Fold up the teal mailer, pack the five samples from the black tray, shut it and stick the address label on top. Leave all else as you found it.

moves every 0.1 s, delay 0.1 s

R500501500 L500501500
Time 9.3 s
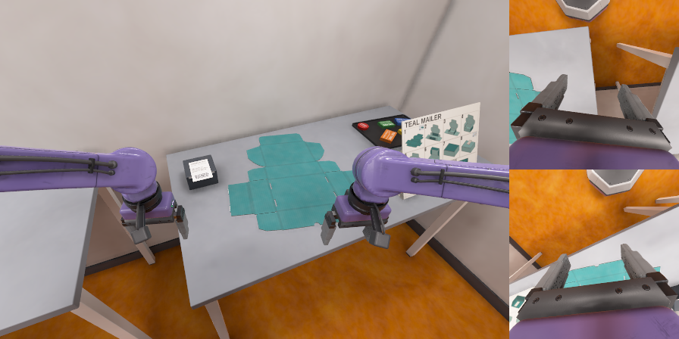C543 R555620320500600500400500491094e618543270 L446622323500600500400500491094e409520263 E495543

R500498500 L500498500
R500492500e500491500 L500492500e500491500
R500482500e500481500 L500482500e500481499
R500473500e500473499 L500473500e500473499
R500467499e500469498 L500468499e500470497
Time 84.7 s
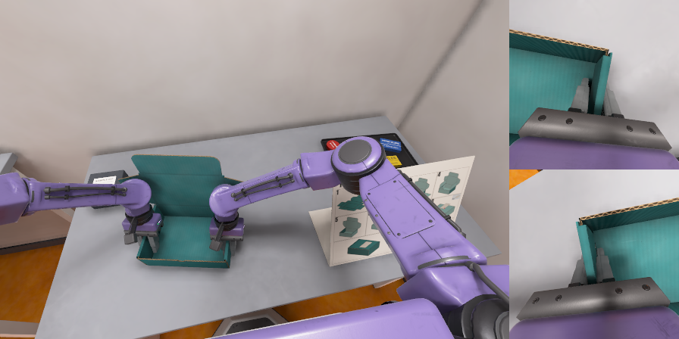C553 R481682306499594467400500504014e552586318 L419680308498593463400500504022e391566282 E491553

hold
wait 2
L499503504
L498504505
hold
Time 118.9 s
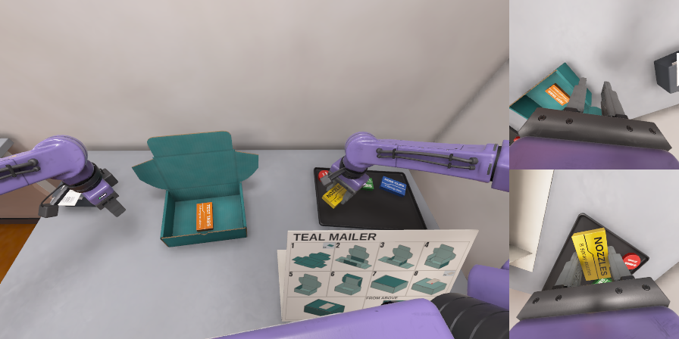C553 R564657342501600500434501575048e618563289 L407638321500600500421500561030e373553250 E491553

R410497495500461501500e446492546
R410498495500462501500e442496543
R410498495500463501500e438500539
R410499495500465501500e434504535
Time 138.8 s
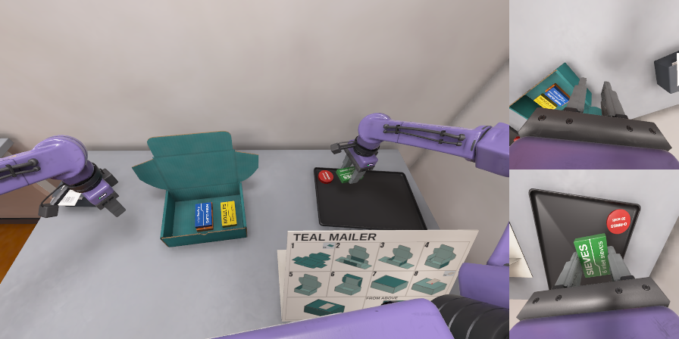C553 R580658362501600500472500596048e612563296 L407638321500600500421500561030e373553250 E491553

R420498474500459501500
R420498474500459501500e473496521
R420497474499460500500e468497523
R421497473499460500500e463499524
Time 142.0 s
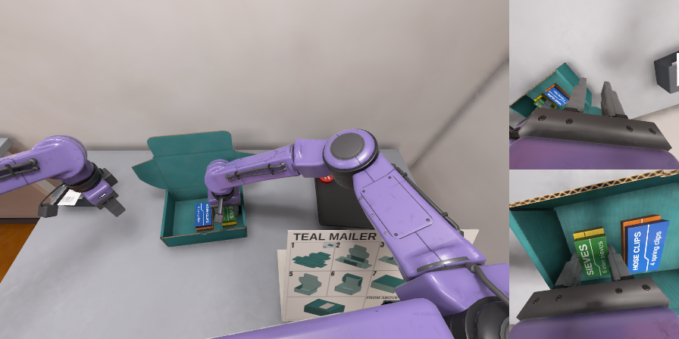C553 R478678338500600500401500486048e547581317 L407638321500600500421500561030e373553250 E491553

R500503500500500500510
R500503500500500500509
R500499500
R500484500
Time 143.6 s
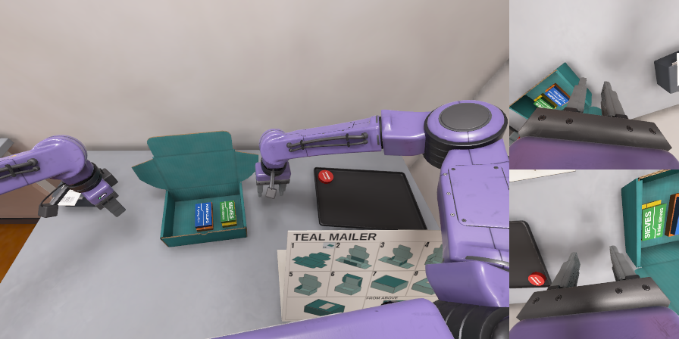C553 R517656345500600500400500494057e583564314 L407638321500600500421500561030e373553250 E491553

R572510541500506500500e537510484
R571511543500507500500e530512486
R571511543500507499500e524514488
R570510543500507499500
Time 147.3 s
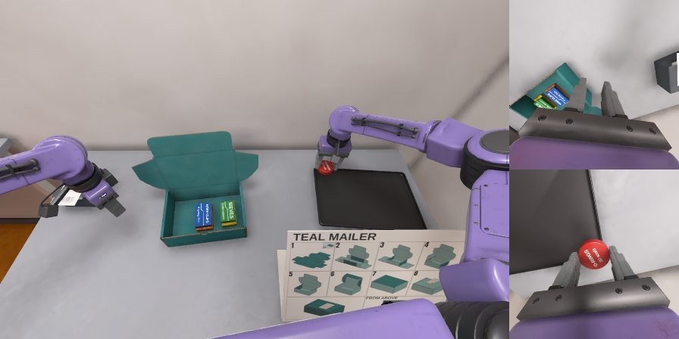C553 R563660373500600500400500509055e601570307 L407638321500600500421500561030e373553250 E491553

R428495454500493500500e487489507
R428496453499493500500e480491511
R428496454500493500500e474489513
R427497456499493500500e466492516
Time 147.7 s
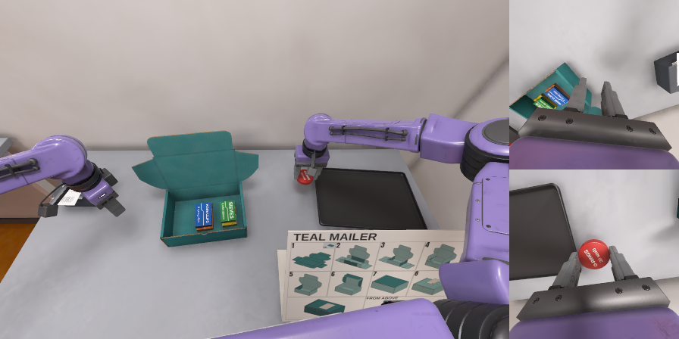C553 R541657359500600500400500502055e597566308 L407638321500600500421500561030e373553250 E491553

R426498459500494500500e459492517
R424498464499494501500e453494517
R422500469500495501500e444498517
R421501474500495501500e438502515
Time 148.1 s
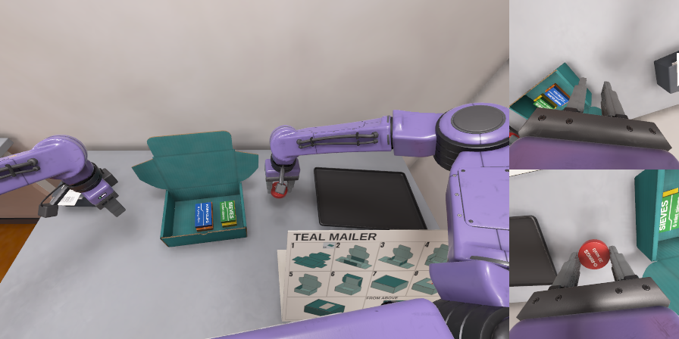C553 R518656346501600500400501495055e585564314 L407638321500600500421500561030e373553250 E491553

R419503480500496500500e434505511
R417504484500496501500e429511507
R416505488500497501500e428513501
R415505490500497501500e426518495
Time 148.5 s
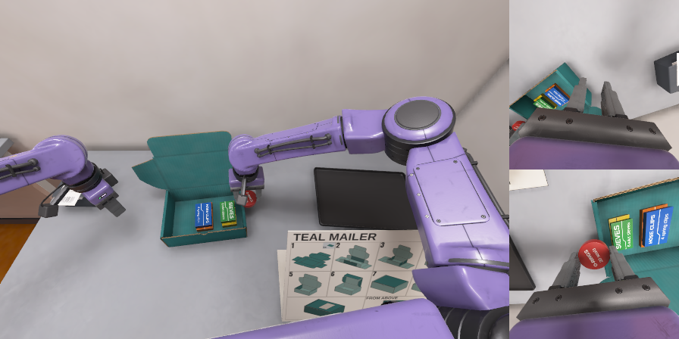C553 R492656339501600500401501490055e564565318 L407638321500600500421500561030e373553250 E491553

R415505491501497501500e423519488
R419505491e427522482 Le500500500
R441504493501498501500
R467502496
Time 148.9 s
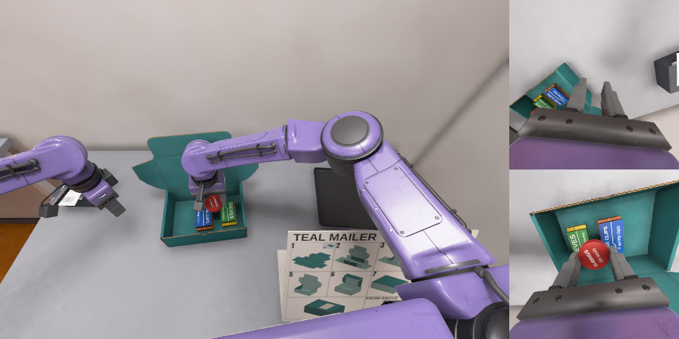C553 R465658336501600499401501487055e540571315 L407638321500600500421500561030e373553250 E491553

hold
hold
hold
hold
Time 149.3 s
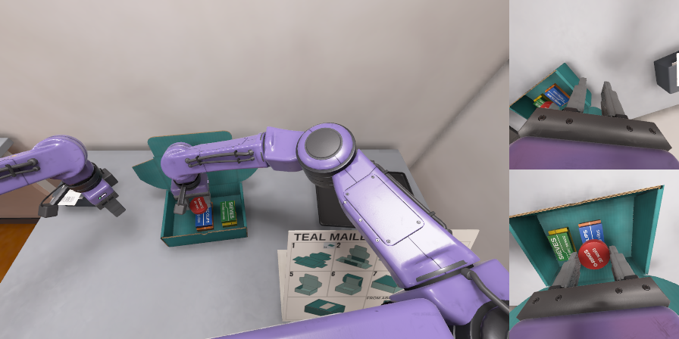C553 R457658334500600500401500486055e532574312 L407638321500600500421500561030e373553250 E491553

hold
R500515500
R501527500
R501535500
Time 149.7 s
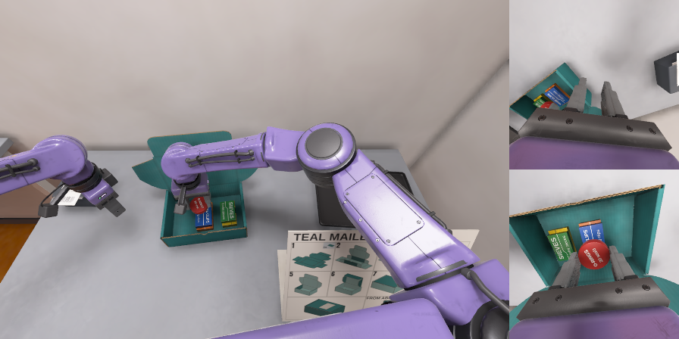C553 R457658335500600500401500486055e532574313 L407638321500600500421500561030e374553250 E491553

R500533500
R500527500e496520497
R500522500e497516497
R500514500
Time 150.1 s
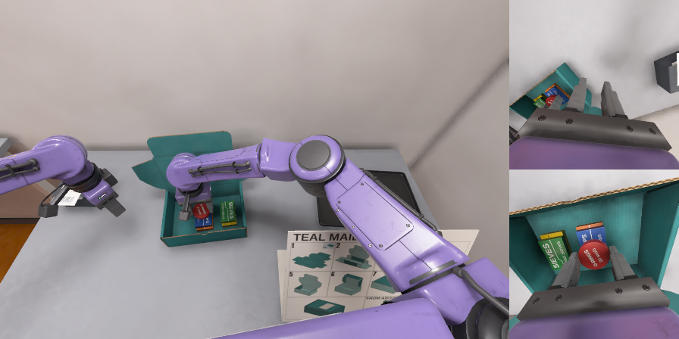C553 R457669335500600500401500486055e530580311 L407638321500600500421500561030e373553250 E491553

hold
hold
hold
R500502500500500500510
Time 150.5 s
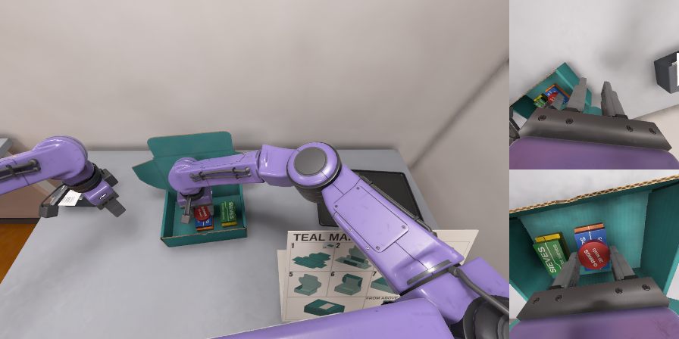C553 R457672335500600500401500486055e529583310 L407638321500600500421500561030e373553250 E491553

R500502500500500500509
hold
hold
R500499500
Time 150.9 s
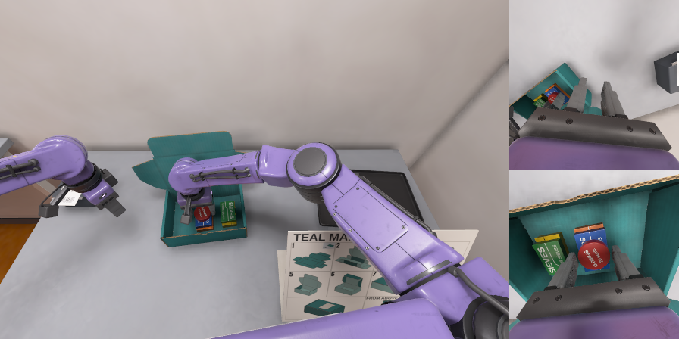C553 R457673335500600500401500486064e529583310 L407638321500600500421500561030e373553250 E491553

R500488500
R500475500
R500459500
R500452500e510469507
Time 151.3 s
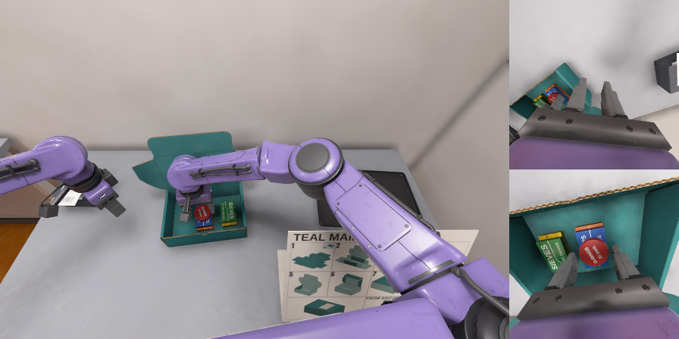C553 R457668335500600500401500486064e530581311 L407638321500600500421500561030e373553250 E491553

R500461499e509478505
R501478500e506487502
Re502497501
hold
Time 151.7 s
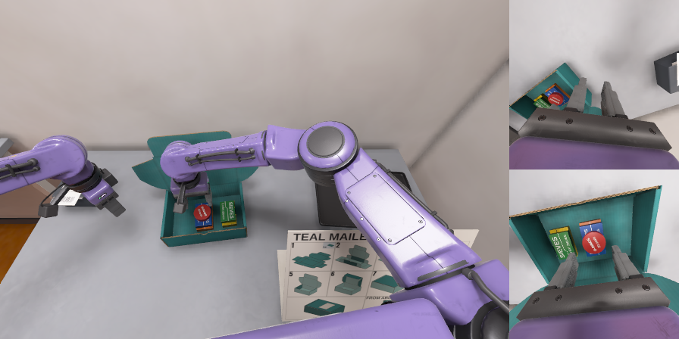C553 R457656335500600500401500486064e533573313 L407638321500600500421500561030e373553250 E491553

R500501500
hold
R501501499 L502501500 B501500501
R502501498 L502501499 B503500504
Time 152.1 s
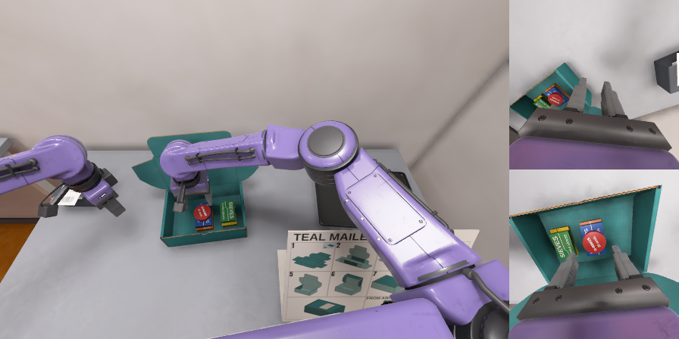C553 R457656335500600500401500486064e533573313 L407638321500600500421500561030e373553250 E491553

R503501497500501500500 L502501498 B504500506
R501501497 L501501497 B503500505
R501501498 L501501498
R502500499 L502501499500501500500
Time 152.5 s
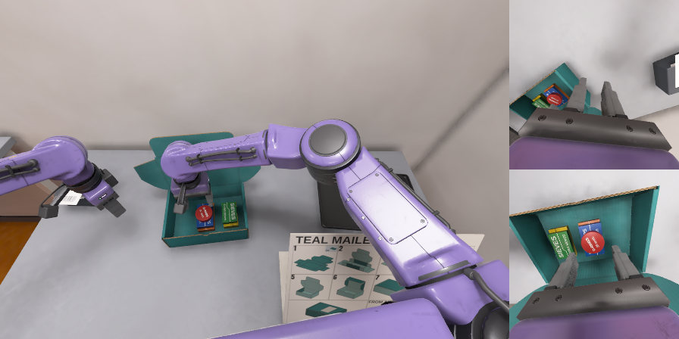C553 R458656334500600500401500486064e534572312 L407638320500600500421500561030e373553249 E491553

R504500500 L503501501
R504501501 L503501502
L503501503
hold
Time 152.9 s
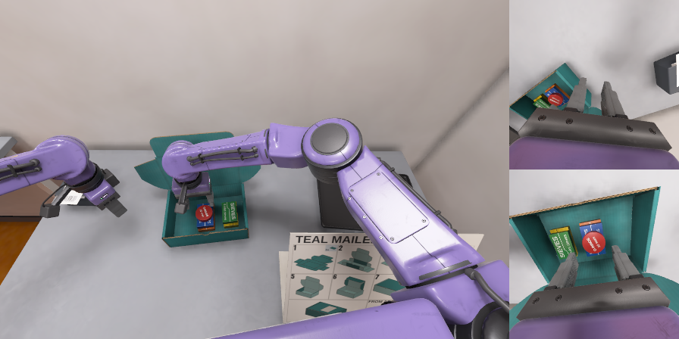C553 R458656334500600500401500487064e534572313 L408638321500600500422500562030e373553250 E491553

hold
hold
R519483503502488505477 L504487506500504500470
R539465506503475510500e566476516 L509473512500507500500
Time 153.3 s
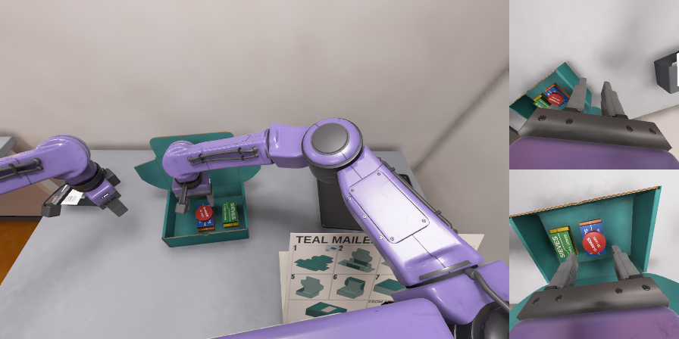C553 R459656334500600500401500486064e534572313 L408638321500600500422500562027e374553251 E491553

R556448509504464515500e596470516 L513460519500510500500
R563442508504460516500e603480508 L516456520500511500500
R562442508505459517500e601488497 L516455521500512500500
R558444509506459517500e595498488 L513458522500513500500
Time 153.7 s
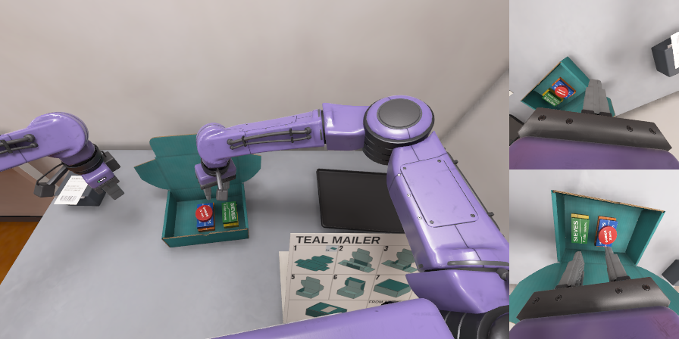C553 R475640336485599502413487451041e558564318 L412626326500600500429500570000e376549253 E491553

R551452513508460517500e584507482 L510463525500515500500
R544459518509461518500e571513479 L509468529500517500500
R535469525511462519500e556522480 L509474534500520500500
R527478531513463521500 L509480538500522500500
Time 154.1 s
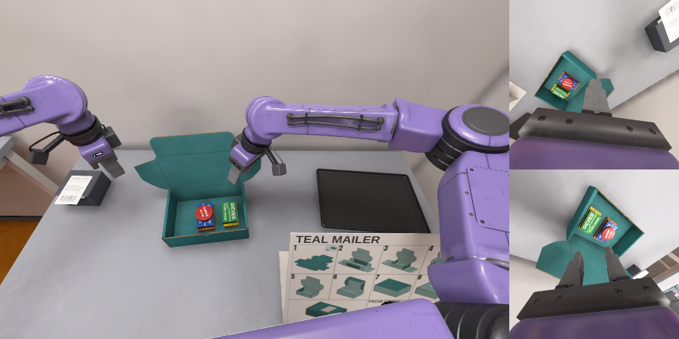C553 R491625341465594500446480418041e587565314 L415613335500600500441500581000e381543259 E491553

R518487536515465523500 L508487543500525500500
R510494539516467523500 L508492545500526500500
R505499538515471522500 L514496544500525500500e527510536
R502502534514475520500 L523497541501522500500
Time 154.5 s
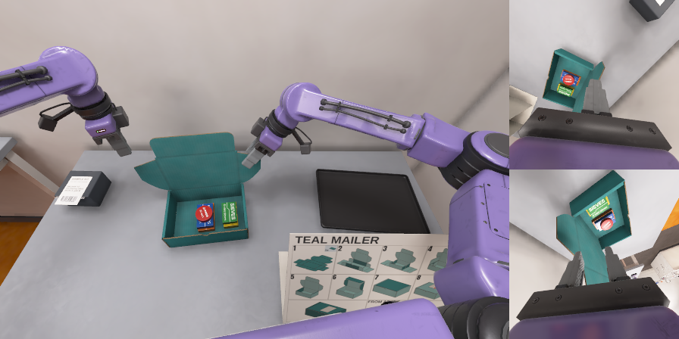C553 R496620352444583496486486402041e597574309 L418609348500600499465501594000e388543269 E491553

R500503526511480517500 L536499535501517500500
R499503519509485513500 L549499529501513500500
R497504511506490508500 L564501522501508500500
R496505506504495504500 L575502517501505500500e545501528
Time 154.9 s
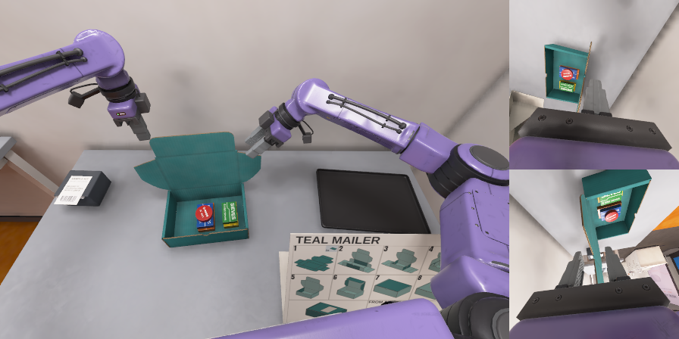C553 R497621360431572491510497401041e597582308 L429608359500600499484501599000e399545280 E491553

R495506501 L583503513e550501527
R495506500 L581503511e551503524
L560503507e539503517
R498503499 L534502504
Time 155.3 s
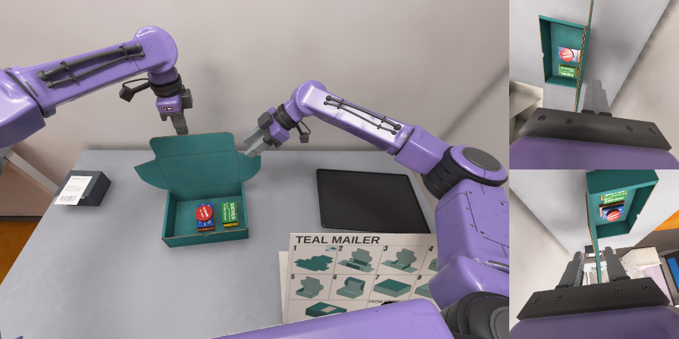C553 R495622361430571491513500401041e595583309 L455608364500600500487500599000e414545289 E491553

hold
R498501499500500500500
hold
hold
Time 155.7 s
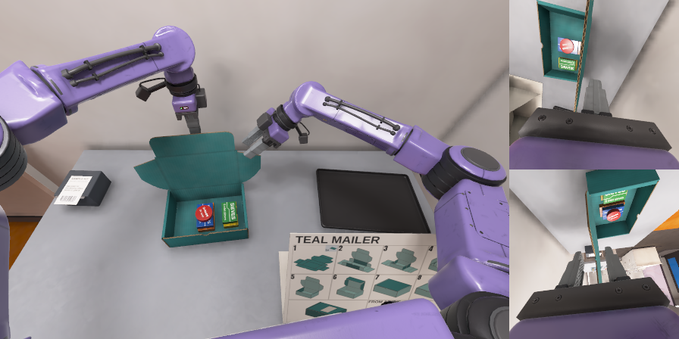C553 R495622361430571491513500401041e595584309 L460608364500600500487500599000e420546291 E491553

R493510499 L501501498
R484518497 L502501496500501500500
R476526495500501500500 L501501494
R473528494e484513505 L500500494
